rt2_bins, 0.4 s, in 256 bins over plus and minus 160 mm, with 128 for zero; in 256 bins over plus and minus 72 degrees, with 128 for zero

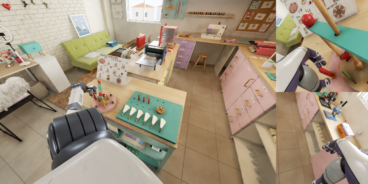R 514 -137 423, 0 0 -100, 96 -29 0, 96, tips 15 -12 123, 21 106 124, 4 106 125, -13 107 122, -28 104 102. L 209 835 84, 4 4 -100, -63 -78 -6, 34, tips 15 -22 124, 24 -72 126, 6 -72 125, -10 -41 61, -22 -40 56. Head 51 42. Camera 103 65 720, 47 58 -67, 77 -63 0

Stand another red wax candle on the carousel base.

0 128 128 128 128 128 128 0 128 128 128 128 128 128 128 128 128 128 128 128 128 128 128 128 128 136 128 128 128 164 128 127 128 128 128 128 129 128 128 128 128 130 129 128 129 128 128
